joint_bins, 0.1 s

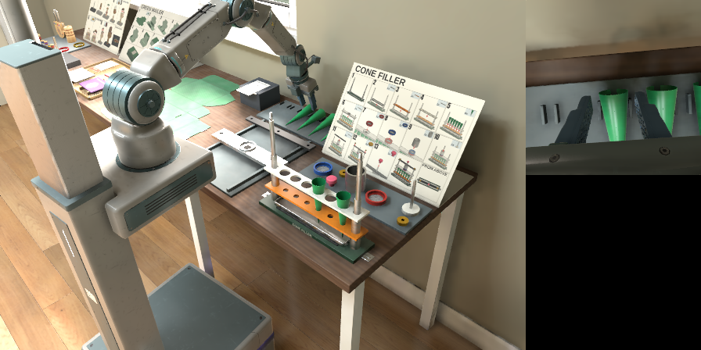R joints -1 66 2 70 -10 25 17, 763 15 48, 32 -4 -95, -11 -99 0, 46. Torso joints 539. Base. Camera -469 -913 832, 59 57 -58, 66 -75 -7

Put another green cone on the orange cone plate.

128 132 128 122 128 130 127 107 128 128 128 128
